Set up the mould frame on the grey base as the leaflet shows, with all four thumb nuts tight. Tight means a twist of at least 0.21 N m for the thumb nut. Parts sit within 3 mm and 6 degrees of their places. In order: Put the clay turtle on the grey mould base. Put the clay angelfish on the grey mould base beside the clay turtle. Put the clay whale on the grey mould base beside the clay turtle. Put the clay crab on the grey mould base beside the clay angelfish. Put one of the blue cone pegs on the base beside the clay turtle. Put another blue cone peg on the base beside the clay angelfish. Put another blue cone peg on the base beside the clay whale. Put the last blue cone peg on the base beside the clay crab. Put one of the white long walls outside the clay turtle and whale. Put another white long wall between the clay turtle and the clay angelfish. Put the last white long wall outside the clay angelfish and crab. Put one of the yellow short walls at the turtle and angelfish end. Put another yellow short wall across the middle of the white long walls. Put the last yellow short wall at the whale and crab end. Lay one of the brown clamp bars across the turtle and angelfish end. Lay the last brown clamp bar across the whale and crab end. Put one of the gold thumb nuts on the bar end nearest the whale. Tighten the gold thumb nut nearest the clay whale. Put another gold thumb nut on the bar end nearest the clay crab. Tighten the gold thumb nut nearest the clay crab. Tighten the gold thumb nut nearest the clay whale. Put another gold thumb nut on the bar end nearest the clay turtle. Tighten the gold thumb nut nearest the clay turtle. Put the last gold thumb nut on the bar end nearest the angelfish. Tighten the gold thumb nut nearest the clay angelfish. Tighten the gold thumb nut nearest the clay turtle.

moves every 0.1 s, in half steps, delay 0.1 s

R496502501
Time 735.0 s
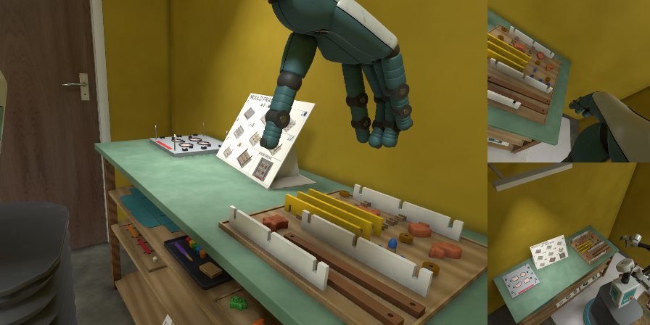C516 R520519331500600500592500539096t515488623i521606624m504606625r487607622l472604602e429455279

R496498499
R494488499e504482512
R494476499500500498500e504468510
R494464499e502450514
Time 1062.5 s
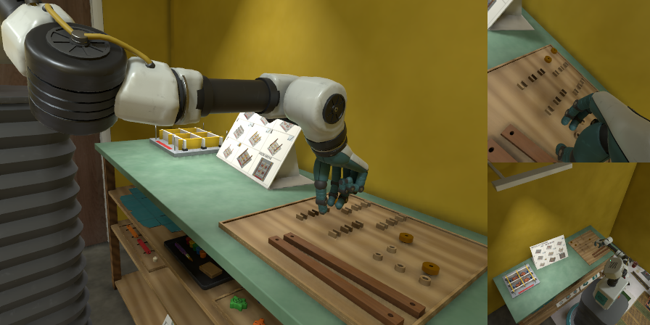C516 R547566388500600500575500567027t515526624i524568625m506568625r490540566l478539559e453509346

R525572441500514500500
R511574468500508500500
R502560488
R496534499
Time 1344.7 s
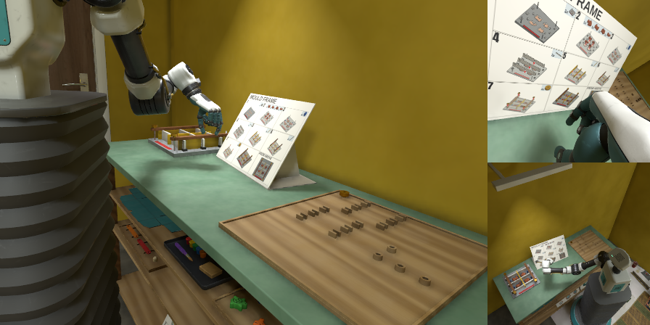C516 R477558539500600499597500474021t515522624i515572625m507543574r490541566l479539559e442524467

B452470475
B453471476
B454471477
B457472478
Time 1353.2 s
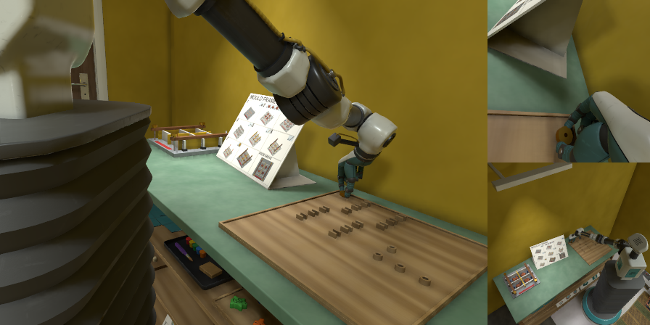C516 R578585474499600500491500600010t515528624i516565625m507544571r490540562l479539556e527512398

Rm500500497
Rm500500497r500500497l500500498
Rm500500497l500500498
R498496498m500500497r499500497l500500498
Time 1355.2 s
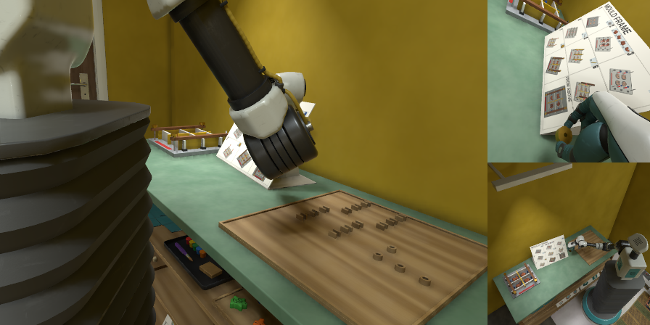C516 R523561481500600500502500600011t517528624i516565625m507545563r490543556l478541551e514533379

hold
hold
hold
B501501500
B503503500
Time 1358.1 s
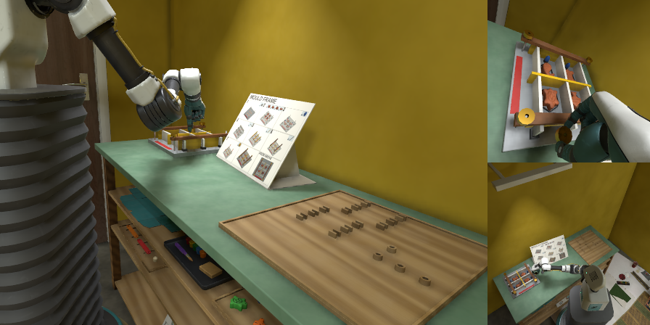C516 R443562583500600500498500600011t517528624i516565625m507545563r490543556l478541551e436533483

B551539504
B549537503
B546534502
B543532502
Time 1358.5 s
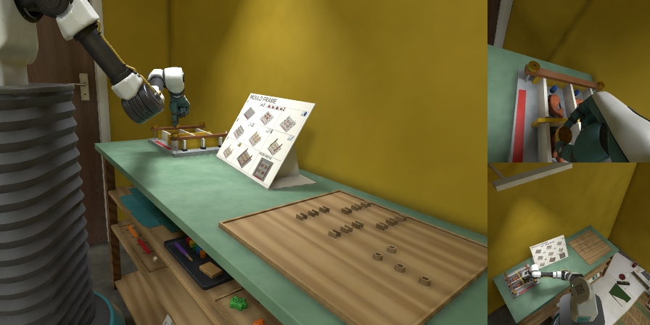C516 R426562604501600500497500600011t517528624i516565625m507545563r490543556l478541551e422532503

B540530502
B537529502
B534527502
B529523502
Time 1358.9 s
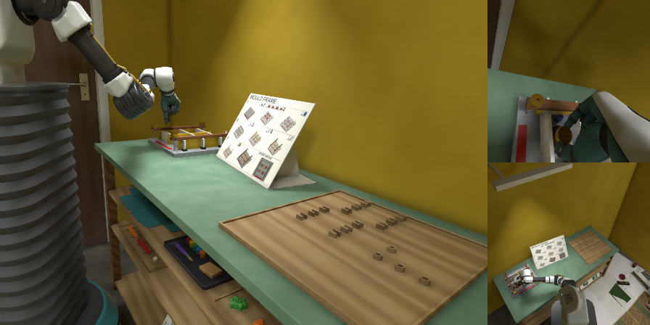C516 R412562620501600500496500600011t517528624i516565625m507545563r490543556l478541551e409532519

B526519501
B522516501
B518514501
B514511501
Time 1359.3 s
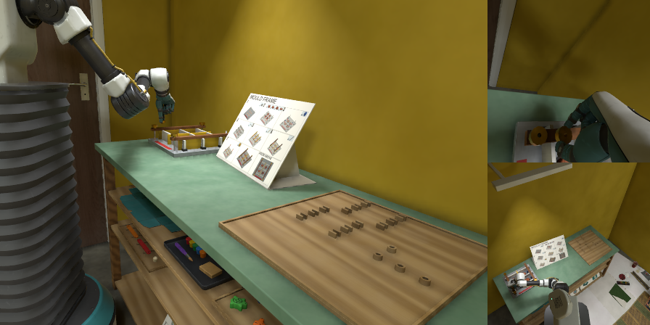C516 R404562632500600500496500600011t517528624i516565625m507545563r490543556l478541551e402532527

B510507501
B505504501
hold
hold
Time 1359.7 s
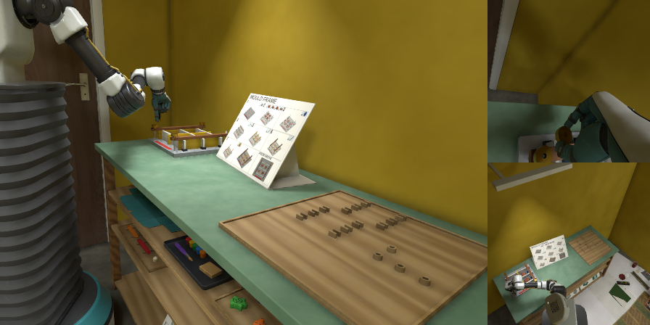C516 R400562634500600500495500600011t517528624i516565625m507545563r490543556l478541551e399532530

hold
hold
R499498496
R523496490
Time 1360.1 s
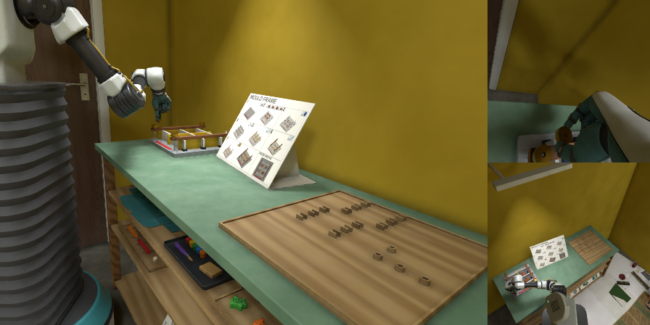C516 R401562634500600500496500600011t517528624i516565625m507545563r490543556l478541551e399532530

R554496481500502500500
R583496472
R600498468500504500500
R610496464t500519494i502482494
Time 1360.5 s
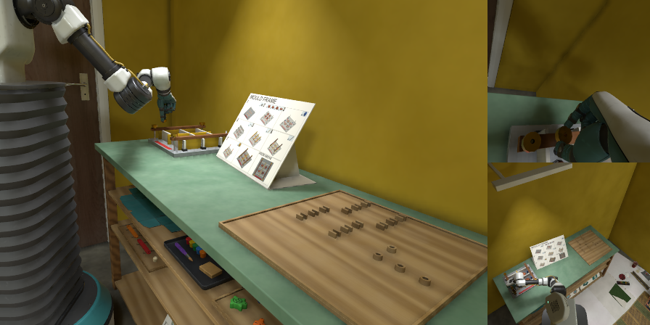C516 R412562631500600500496500600011t517528624i516565625m507545563r490543556l478541551e413522524

R610496464500504500500
R607494462502504500500
R609494462502506500500
R609494460500506498500
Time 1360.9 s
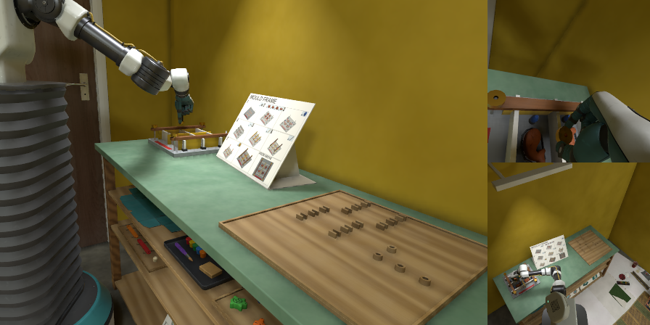C516 R434562625500600500499500600011t516528624i515565625m507545563r490543556l478541551e427503518

R609494460
R607494460500504500500
R605494461502504500500
R605494461502504500500
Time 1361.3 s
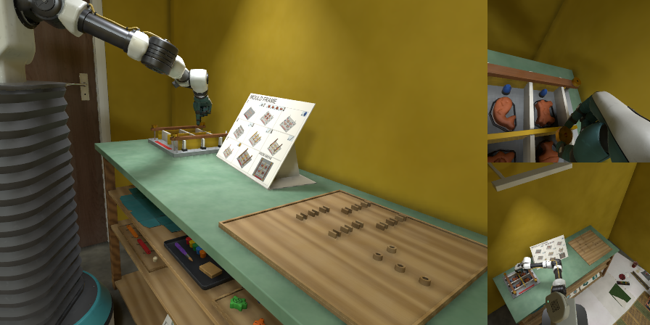C516 R459562618500600500502500600011t516528624i515565625m507545563r490543556l478541551e432492518

R599494464500504498500
R578494467500504500500
R556494473
R527494481
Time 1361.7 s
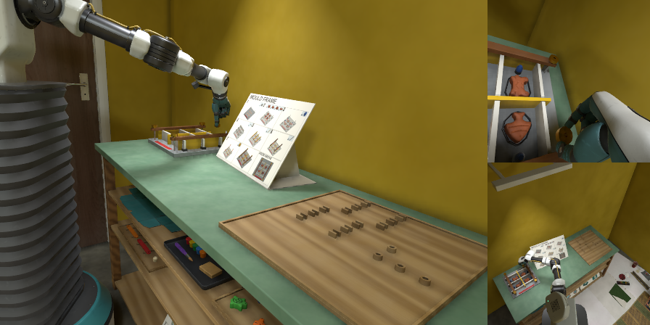C516 R476562613499600500505500600011t516528624i515565625m507545563r490543556l478541551e431494523

hold
hold
R494494491
hold
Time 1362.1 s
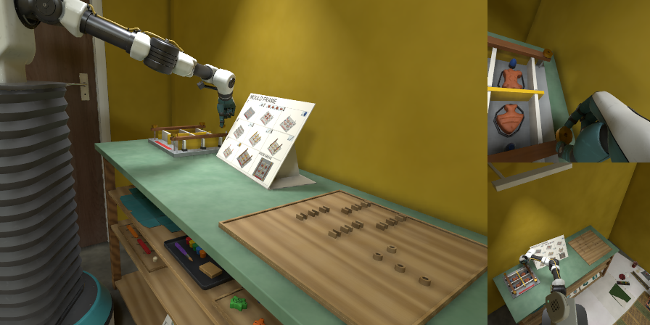C516 R478562613500600500504500600011t516528624i515565625m507545563r490543556l478541551e431495524

R502496489
R510502488
R516506489
R516508489
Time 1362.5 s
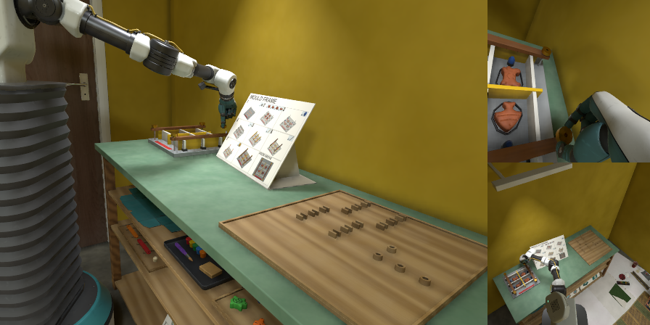C516 R481563613500600500504500600011t516528624i515565625m507545563r490543556l478541551e430497527

R511508490500500498500
R502508489
R494508491
R494508491
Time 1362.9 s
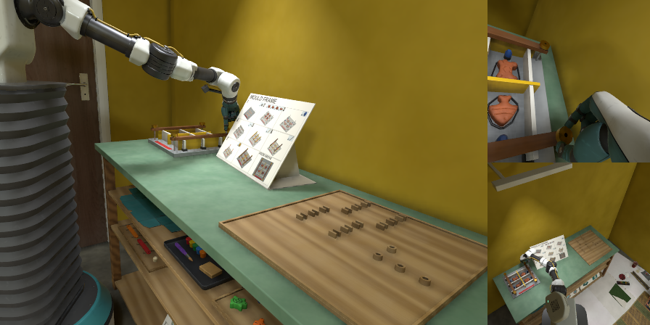C516 R483566612500600499504501600011t516528624i515565625m507545563r490543556l478541551e428499531

R494504491
R492500491
hold
hold
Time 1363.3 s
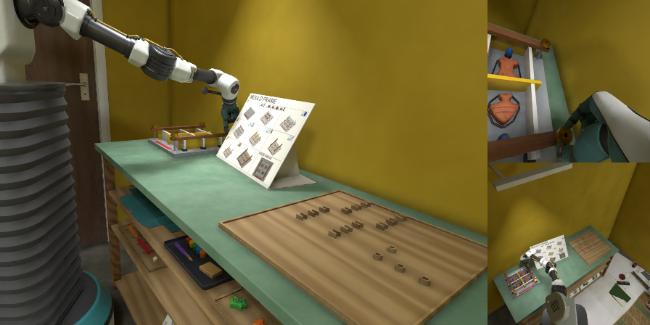C516 R483567612500600500504500600011t516528624i515565625m507545563r490543556l478541551e427500532

R497496492500520498500t502523492i504478492
R496496490500542498500t503529489i505473489
R496496490502556498500t503530488i505472489
R496496490502558500500i505472488
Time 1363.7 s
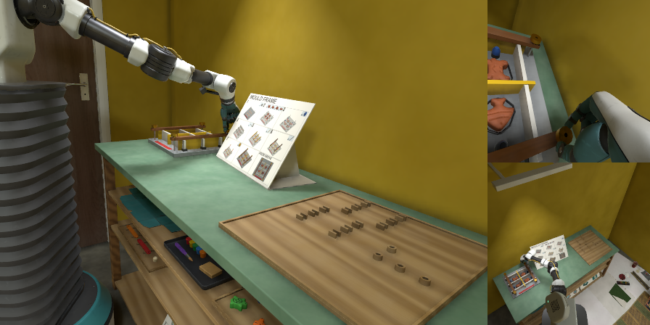C516 R483567612501600499526501597010t516529624i515564625m507545563r490543556l478541551e428500525

R497496492502560500500
R497496492502566498500
R497496492502570498500
R497498494500576498500
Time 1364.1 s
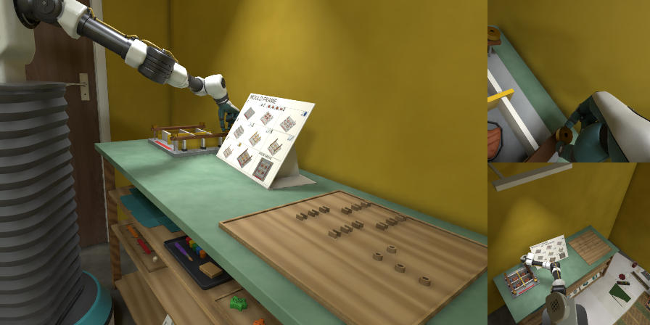C516 R483567612501600500569500573010t516529624i515564625m507545563r490543556l478541551e427504521

R499498494500586500500
R497498494500594500500
R499498494500600500500
R497498494500598498500
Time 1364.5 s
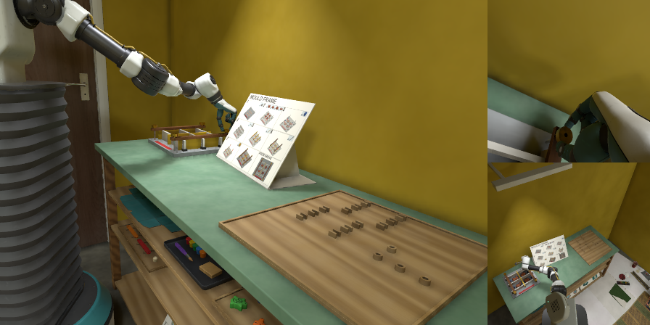C516 R483567612500600500597500526011t516528624i515564625m507545563r490543556l478541551e418514533

R495498493500588498500
R495498493500574498500
R494498491498564500500
R492496491498542500500
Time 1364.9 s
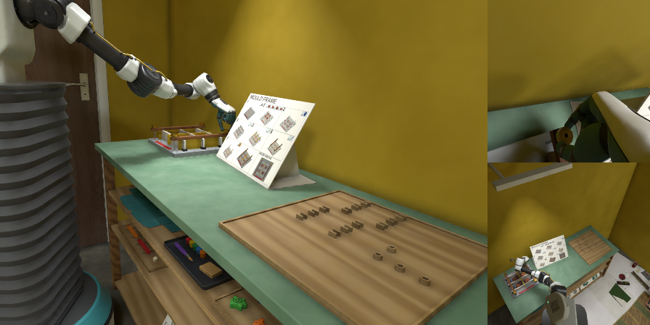C516 R483567612500600500596500473011t515528624i515564625m507545563r490543556l478541551e408514553

R492496491498520500500
hold
hold
R492496491500498498500t503526490i504476491
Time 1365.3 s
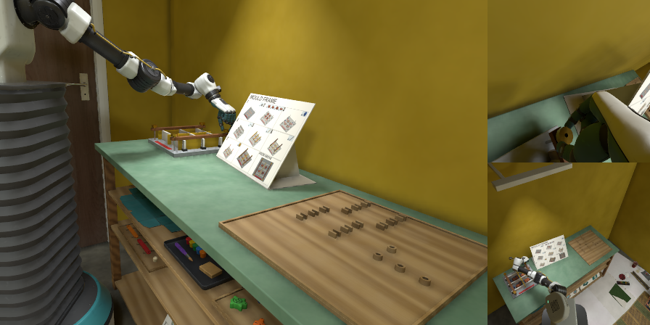C516 R483567612500600499594500465010t515529624i515564625m507545563r490543556l478541551e406511557

R494498491502492500500t501511497i502490497
R494498491502478500500t500499500i500501500
R496498490502464500500t500497500i500502500
R499498492500440500500t499495500i500503500
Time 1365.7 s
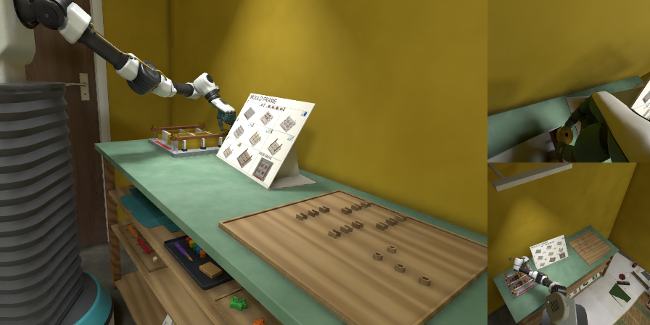C516 R483567612500600499598500478013t515527624i515567625m507545563r490543556l478541551e409515550

R499496494500420500500t499494500i500504500m500499504r500499502l500500502
R499494494500404500500i501504500m500498507r500498506l500499503
R497494492502394500500t500498500i500502500m500499508l501498506
R499494492502396502500m499500506l500499504
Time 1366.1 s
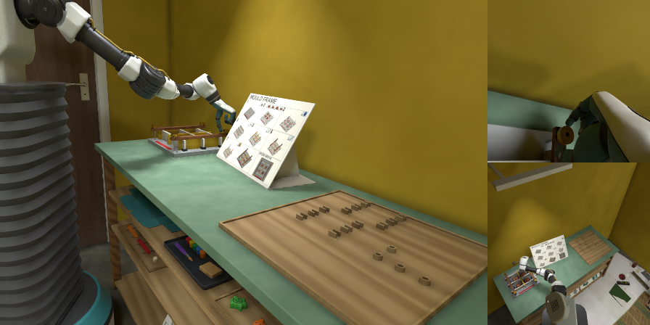C516 R483568612501600498592500539020t514522624i515571625m507543569r490541561l478540554e420513530

R499492492502406502500m499501504r500500502
R499492494502416500500m500500502r500500502l500500502
R497492492504426499500m500500502r500500502
R499492492502436500500r500500502
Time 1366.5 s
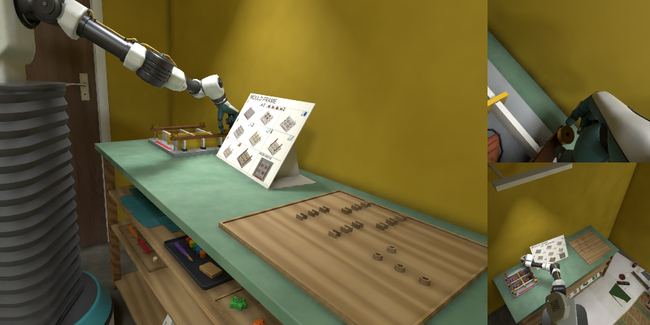C516 R482568612501600499555501584020t515522624i515571625m506543573r490541564l478540558e427503522

R499492492502440500500r500500502l501500501
R497494492502442500500l501500501
R495494493502460500500
Rl500500501
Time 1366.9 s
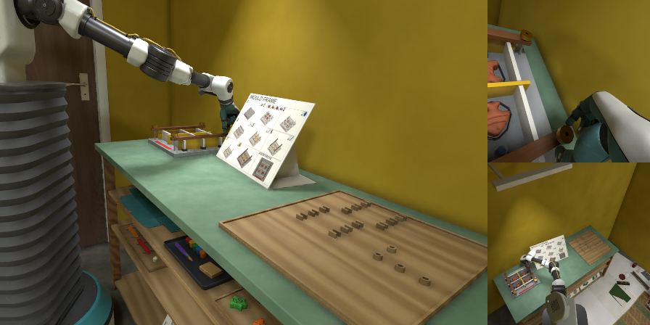C516 R483568612501600500521500598020t515522624i515571625m506543574r490541566l479540559e428500526

R494494491500496500500
hold
hold
R495494493
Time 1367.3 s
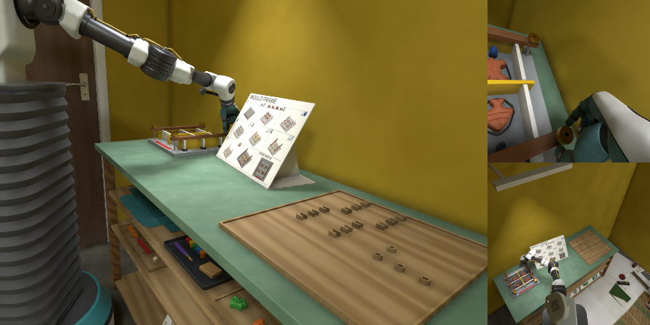C516 R483568612500600500519500598020t515522624i515571625m506543574r490541566l478540559e428500527

Rt500504500i500495500
R494494491500504500500
R494492491i500495500
R494490491500506500500t500503501i500495500
R494492491502510498500i500495500
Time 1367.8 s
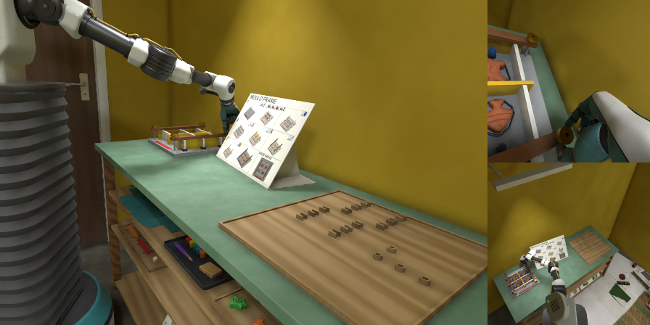C516 R483567612500600499521501598014t515526624i515567626m506543574r490541566l478540559e428500526

R496494490502520498500t500504500i500499500
R496494490500532498500t501505499i501494499
R496494490500548500500t502516495i503482494m500501498r500500498l501500498
R495494493500558500500t503526491i505472489m500500497r500500497
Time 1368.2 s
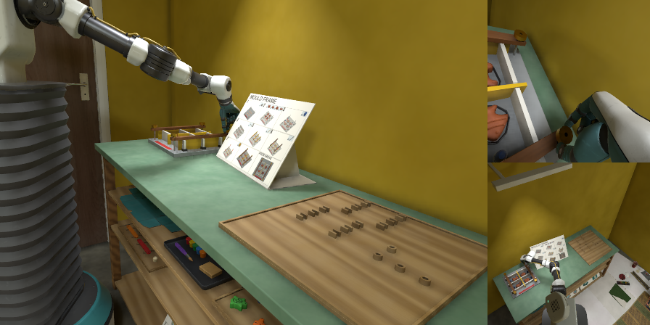C516 R483567612501600499540501591011t514528624i516565626m506543573r490541565l479539559e429500522

R497494492502564500500t504529488i505468486m500500497l501500497
R495494495502572500500m500500497r500500497
R493494495502586498500t511528489m500500497r500500497l500500498
R497496492500598498500t513529489m500500497l500500498
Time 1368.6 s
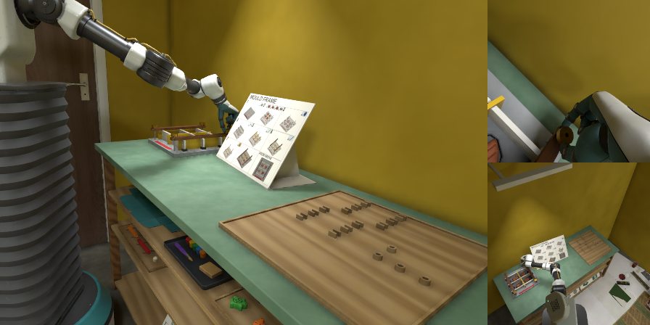C516 R483567613501600500584500555009t512529624i518564626m506543569r490540561l479540555e424508523

R499496492500608500500i503471487m500500497r500500497l500500498
R497496492500608500500
R493496493498592500500t504531488i504472488m500500497r500501497l500501498
R493496493498572500500
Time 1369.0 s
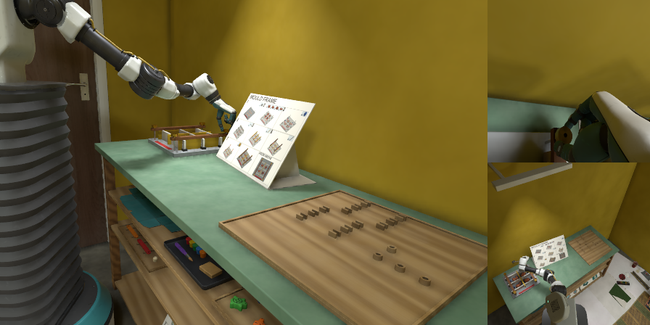C516 R483567612500600500600500496010t519528624i515563625m506544566r490541559l479540553e413516542

R493496493500564500500
R493496493500548498500t502530488i504471487m500501498r500501498l500501498
hold
R493496493498506500500
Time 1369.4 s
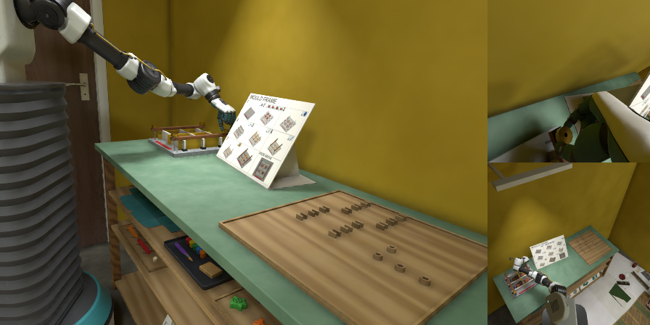C516 R483567612500600499594499465010t517528624i515564625m506544563r490542556l478541551e407512556

R492494491
hold
Rt502521493i504479492r500501500
R492494491502496500500t500506499i501494499
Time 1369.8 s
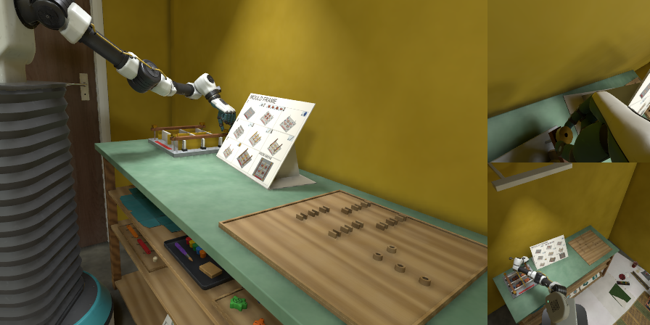C516 R483567612500600498594500465011t517528624i515564626m506545563r490542556l478541551e406512557

R492494491502490500500t500498500i500501500r500499500
R494496491502478500500t500496500i500502500r500499500
R497496492500462500500t500494500i500504499m500500501
R499496492500438500500t499494500i500505499m500498504r500498503l500499501
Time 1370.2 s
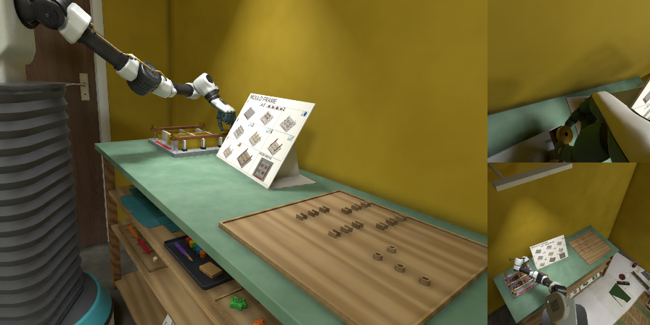C516 R482567612500600499598500479016t517525624i515568626m506545563r490542556l478541551e409515550

R499496494502418500500t498497500m500498507r500499506l501498505
R499496492502406500500i500502500m500499507r500499505l500499504
R499494492502400500500m500501506l501499506
R499492492500402500500i500499500m500501504r500501504
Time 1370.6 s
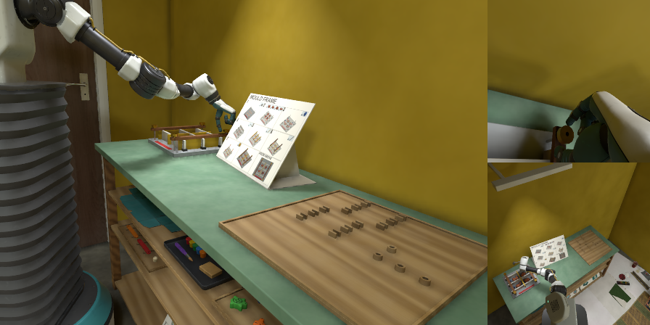C516 R482567612501600499588500547021t515522624i515572625m506543572r490540562l479539557e420513529

R499492492500408500500l500499504
R499492492502416500500m500500502l500500502
R499492492502426502500r500500502
R499492492502436502500
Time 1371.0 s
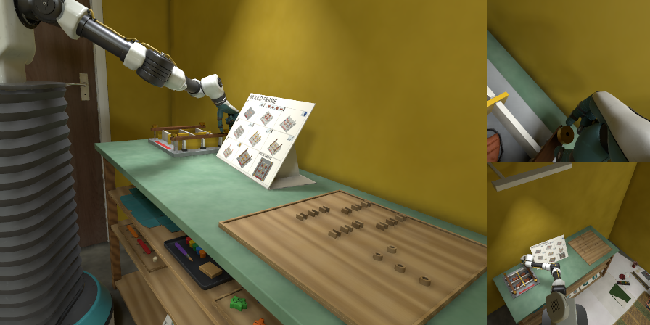C516 R482567612501600498555501583020t515522624i515572625m506543574r491541565l479539560e428503521

R499494492502444500500
R497494492502464500500
hold
hold
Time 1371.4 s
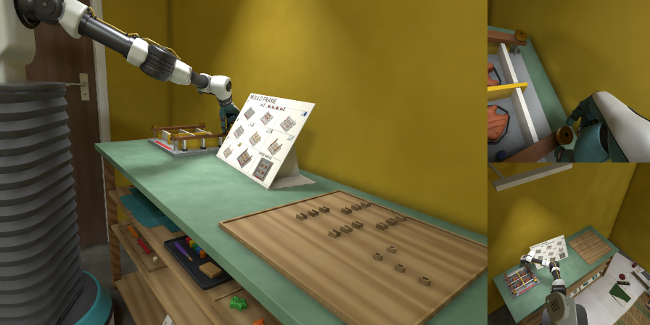C516 R482567612500600500531500595020t515522624i515572625m506543574r491541566l479539560e429500524

hold
R496494490
hold
R496492488
R496492488
hold
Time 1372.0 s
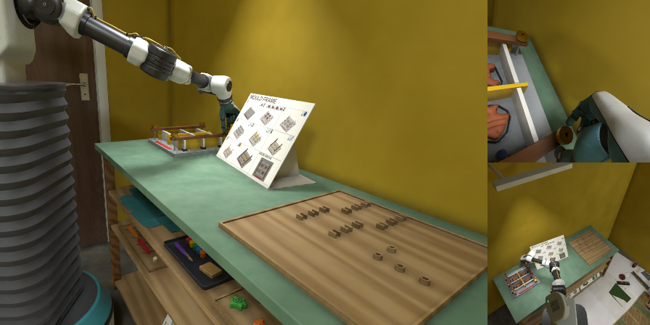C516 R483567612500600499531500595020t515522624i515572625m506543574r491541566l479539560e429499523

hold
R497494492500502500500t500504500i500496500
R497496492500504500500
R497496492502506498500t500504500i500496500
R497496492502508498500t500504500i500496500
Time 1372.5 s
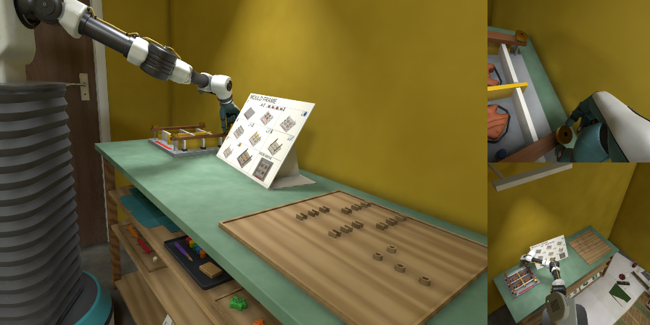C516 R483567612500600499533500594015t515525624i515568625m506543574r491541566l479539560e429500523

R496494490502516498500i500496500
R496496490500526500500t500504500i500495500
R496496490500542500500t500509498i501490498m500500499r499500499l500500499
R497496492500558500500t502520494i503479493m500500497r499500497l500500497
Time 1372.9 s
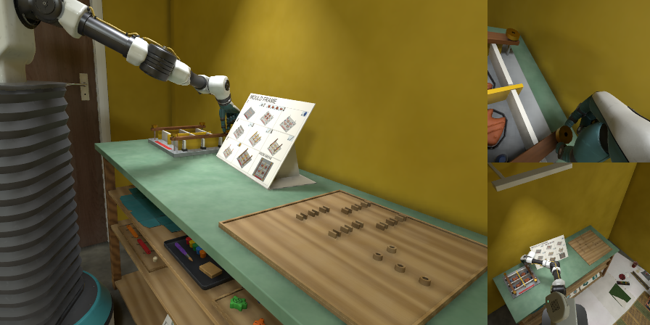C516 R483567612500600499548500587011t515528624i515566626m506543574r490541566l479539560e428501522

R497496492500568498500t504529488i505471487l501500497
R497496492500580498500t504528489m500500497r500500497
R497496494500594500500t504530488i505470487m500500497r500500497l501501498
R497496494502604500500m500500497l501500498
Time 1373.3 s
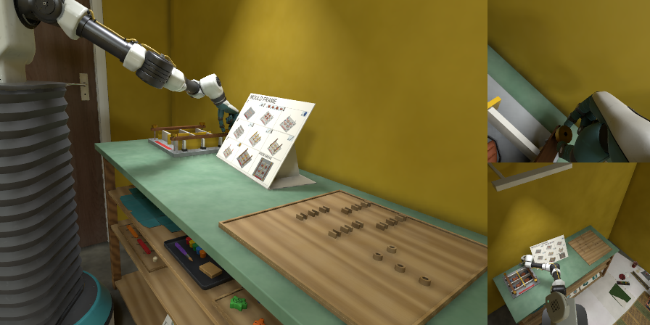C516 R483567612500600499582500558009t514529624i517565625m506543571r490540563l479539557e423510526

R497496494500606498500t505530488m500500497r500500497l500500498
R497496492500596498500t505531488i505471488m500500497l500500498
R495496493498580500500i505472488m500500497r500501497l500500498
R497496492500568500500
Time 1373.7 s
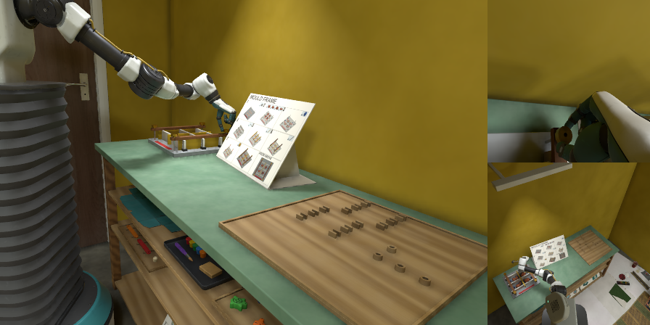C516 R483567612500600500599500487010t515528624i515564625m507543566r490541559l479540553e411515546

R494496491498552498500m500500497r500501498l500501498
R492496491500528498500
R494496491
R494496491500502500500m500502499r500501499l500501499
